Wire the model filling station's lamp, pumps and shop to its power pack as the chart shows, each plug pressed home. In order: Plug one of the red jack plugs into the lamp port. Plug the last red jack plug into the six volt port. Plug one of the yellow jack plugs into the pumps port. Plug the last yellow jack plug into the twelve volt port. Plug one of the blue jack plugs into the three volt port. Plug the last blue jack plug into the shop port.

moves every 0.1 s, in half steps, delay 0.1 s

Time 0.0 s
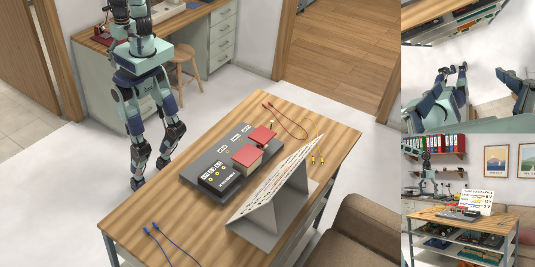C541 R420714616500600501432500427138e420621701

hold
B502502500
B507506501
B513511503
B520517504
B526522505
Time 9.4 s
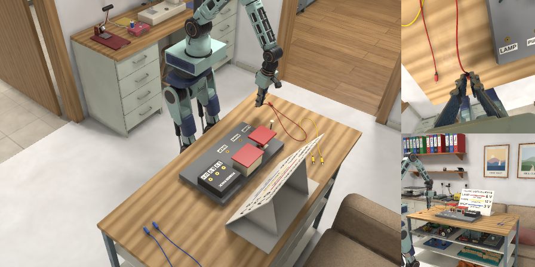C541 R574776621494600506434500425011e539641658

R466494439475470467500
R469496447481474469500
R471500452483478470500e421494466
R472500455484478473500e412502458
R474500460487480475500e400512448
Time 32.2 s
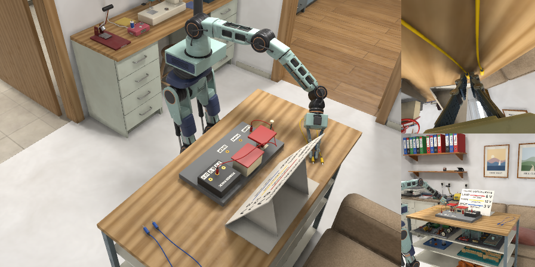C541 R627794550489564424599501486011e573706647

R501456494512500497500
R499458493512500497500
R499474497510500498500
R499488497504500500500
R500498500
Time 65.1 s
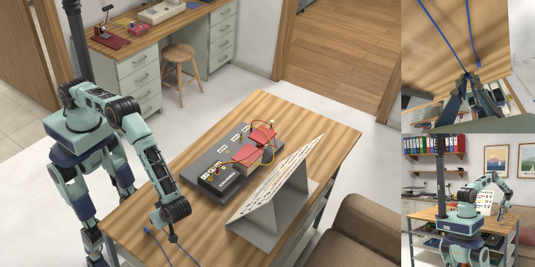C541 R460786456468582547419501442011e438685486

R500498500
hold
hold
R503494503495500498500
R508484512488500492500
R522472534478500486500
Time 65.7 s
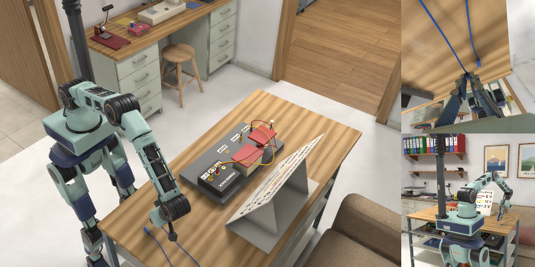C541 R461785456469583545419501442011e438681487

R537464554470500480500
R549462571465500475500
R558464581463502475500
R560468586465502475500
R561470589467502476500
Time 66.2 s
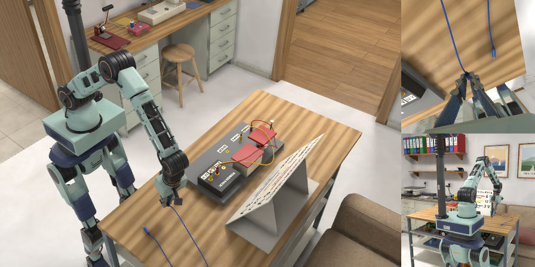C541 R472776472487597519418500442011e434652509

R561470589465502475500
R563470590465502475500
R564474591464502477500
R568478588462502476500
R573480586462502476500e502494617
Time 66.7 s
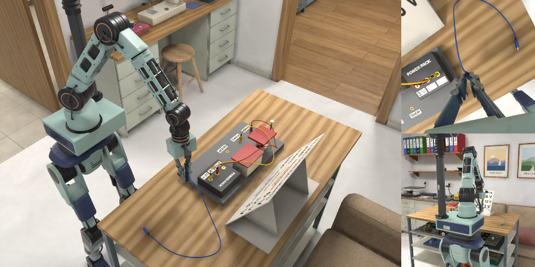C541 R488768495509599486417500444011e429636538

R573482577464502477500e508510613
R572488570465502475500e516526626
R575494571465502475500e519548647
R574502560464502477500e524574660
R573510542464502477500
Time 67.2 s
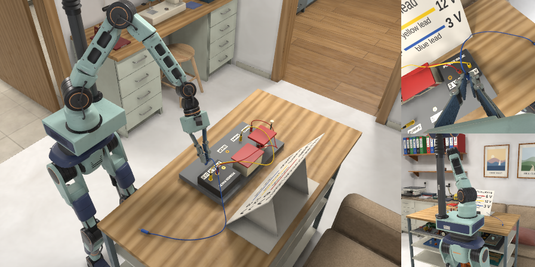C541 R508764516529585455416499446011e432640571

R561514521470500480500
R544514505475500482500
R527512494483500488500
R513508495490500493500
R504504495
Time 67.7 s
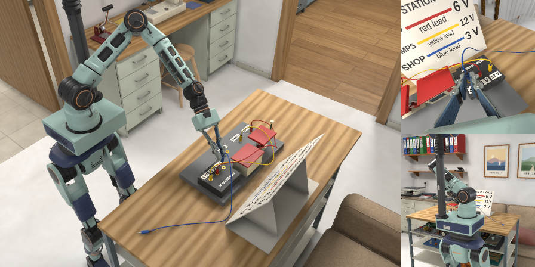C541 R522767522540565436416499446011e437664602

R502502496
hold
hold
hold
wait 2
R498502499
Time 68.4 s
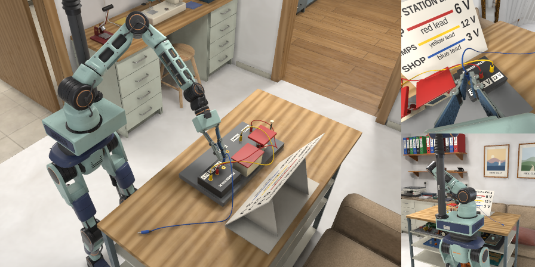C541 R523767521541564435416499446011e437666603

hold
hold
hold
R500504500
R500510500
R501516503
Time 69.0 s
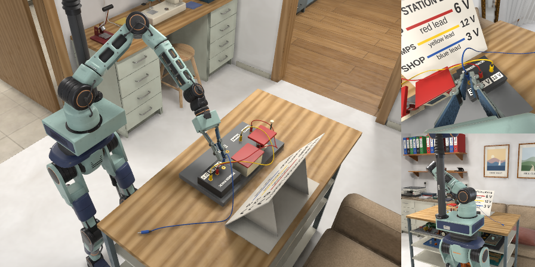C541 R523768521541564435416499446011e437667604

R503518503
R502516501
R498514499
R498512499
R498510499
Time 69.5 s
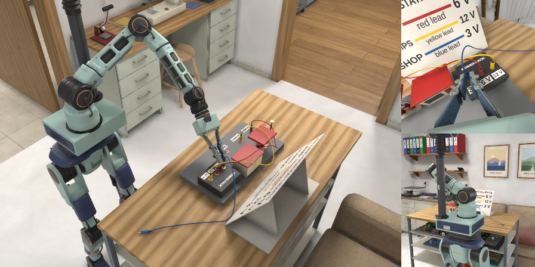C541 R523772521541564435416499446011e438671605

R498510499
hold
hold
R498502499
hold
R498508499
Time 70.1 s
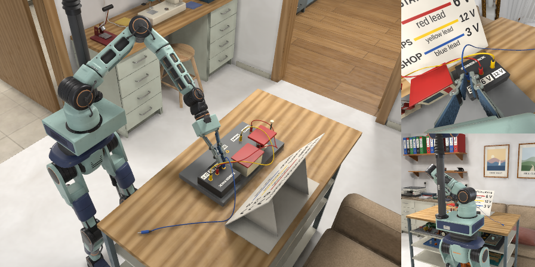C541 R523773521541564435416499446011e439672606

R498516499
R500520500
R500522500
R500518500
hold
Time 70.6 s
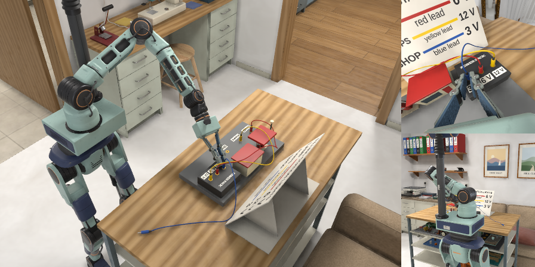C541 R523775521541563434416499446011e439675607

R497510501
R497506501
R497502501
R497498501
hold
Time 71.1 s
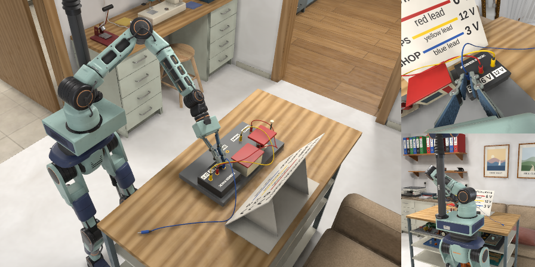C541 R523775521541563434416499446011e439675607

hold
hold
R498498499500500500514
R498498499500500500510
hold
hold
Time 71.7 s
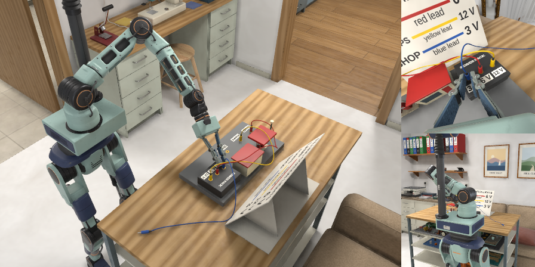C541 R523775521541564435416499446020e439674607

R498496504502498501500
R494490504505496502500
R480480500512488508500
R461470493519480515500
R450468484522476519500
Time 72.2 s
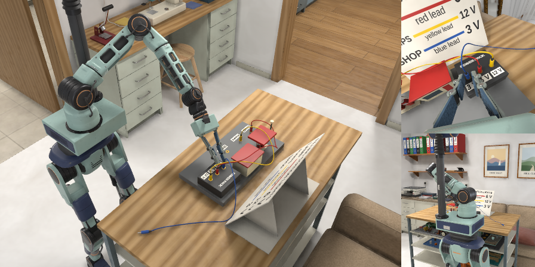C541 R521773522542568440418499442021e438667603

R450478475522476519500
R450486471521476521500
R453490468520478520503
R460490467517482516500
R467494467513486515500e471460370
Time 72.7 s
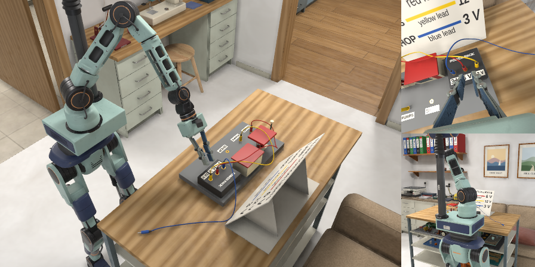C541 R507767516539584463433499426022e432640569

R468496468511486514500e471474388
R467498467511486514500e468482391
R466498463512486517500e468490396
R468502459513484519500e473500404
R470506456513482519504e480506412
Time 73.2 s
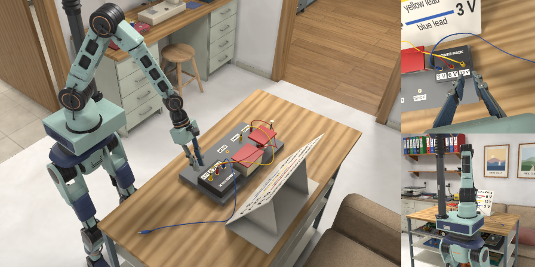C541 R498766507532592477443499418024e423633539

R469508453513482519500e484512423
R459512440514478526500e491522419
R445514422517470536500
R443518408518468539500
R445522403515468540500
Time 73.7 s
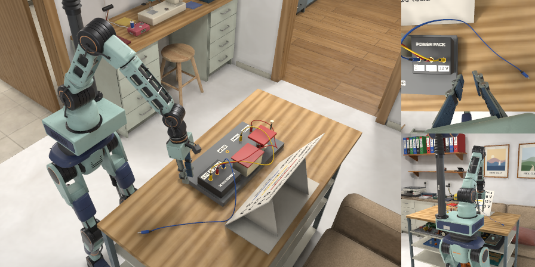C541 R487769492511599495462499408028e419637516

R441524403512466543500
R438522408507466543503
R438524415503466543500
R439528417500466544497
R451534429498468543500
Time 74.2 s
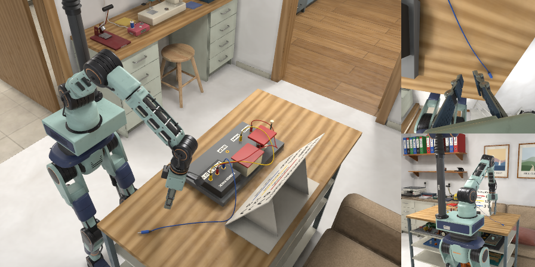C541 R470775467473596503492501400031e427654498

R459536440495468540500
R475532462493476530500
R486526478495482522500
R495516491495490511500
hold
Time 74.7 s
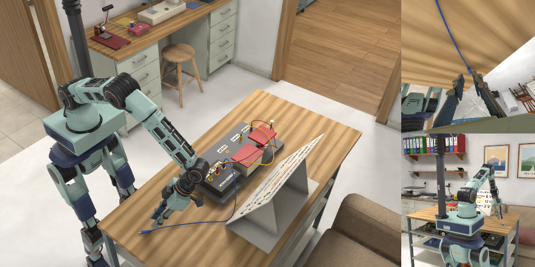C541 R461783454445583493516502401026e439671494

hold
hold
hold
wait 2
R502498501
hold
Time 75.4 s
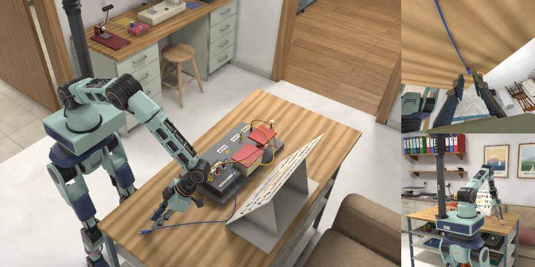C541 R460784453444582490517500401026e440671495

hold
hold
R491512500499500508500
R480524500497500516500
R471536496496500523500
R468538492496498523500
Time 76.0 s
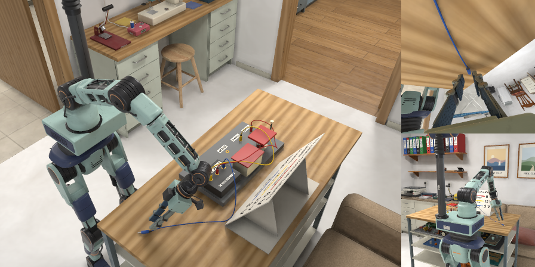C541 R459786454439579490517500401026e442675495

R474538495497498516500
R487530499499500508500
R496524500
R498516499
hold
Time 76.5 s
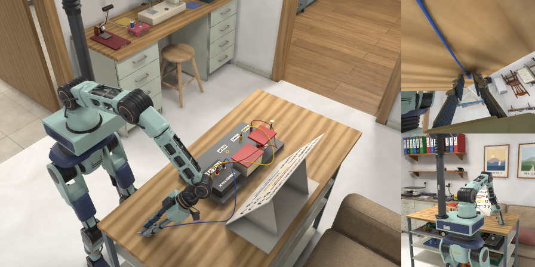C541 R453795453429570488517501401026e447686494

R500512500501500498490
R500512500501500498490
R500512500501500498490
R500512500501500498490
R498512499501500498491
